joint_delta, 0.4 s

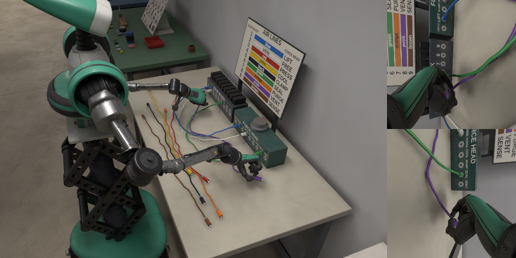R joints 24 62 -42 92 21 -36 -1, 547 -424 44, 32 -56 -77, 84 54 -4, 0, tips 17 36 106, 19 55 108, 7 45 64, -10 42 57, -22 42 52. L joints 16 22 -33 100 -10 -59 -7, 541 167 45, 38 51 -77, -81 58 -1, 0, tips 17 -35 107, 19 -55 109, 7 -45 63, -10 -42 57, -22 -42 52. Torso joints 321. Base. Camera 6 -1169 982, 27 74 -61, 94 -35 0

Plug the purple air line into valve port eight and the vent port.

R602542381475782613206500t501509496i502492495m500500499r500500499l500500499 L545559462494681585366500t501490495i502509494m500500500r500499499l500500500 B500500500
